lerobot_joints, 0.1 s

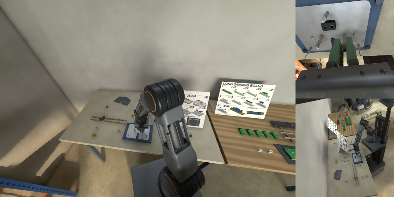R joints -14 27 126 0 27 31, 410 84 938, 0 0 -100, -29 -96 0, 11. Torso joints 582. Base. Camera 20 145 1615, 71 -19 -68, -26 -97 0
{"j1.pos": -13.6, "j2.pos": 27.0, "j3.pos": 125.8, "j4.pos": -0.4, "j5.pos": 27.3, "j6.pos": 30.6, "grip.pos": 11, "t1.pos": 582.1, "forward.pos": 0.0, "left.pos": 0.0, "turn_left.pos": 0.0}

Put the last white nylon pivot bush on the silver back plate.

{"j1.pos": -13.4, "j2.pos": 27.9, "j3.pos": 125.7, "j4.pos": -0.5, "j5.pos": 26.5, "j6.pos": 30.4, "grip.pos": 0, "t1.pos": 582.1, "forward.pos": 0.0, "left.pos": 0.0, "turn_left.pos": 0.0}
